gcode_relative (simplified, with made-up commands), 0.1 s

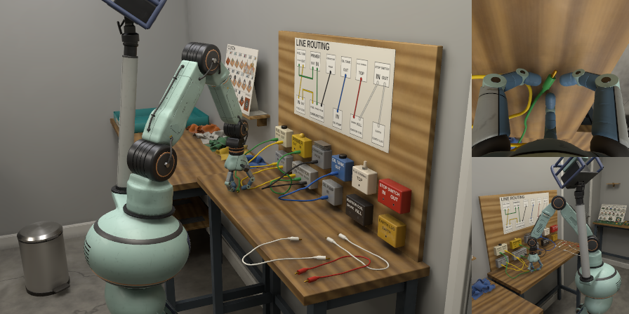R 343 230 8, -1 0 -100, -90 43 0, 33, tips 0 -24 133, 21 12 133, -21 12 132. Base. Camera -290 -1508 714, 33 90 -29, 94 -35 -2

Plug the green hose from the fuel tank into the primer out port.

G91 G1 X0.2 Y-0.1 Z-0.9 A0.0 B0.0 C0.0 S32.2
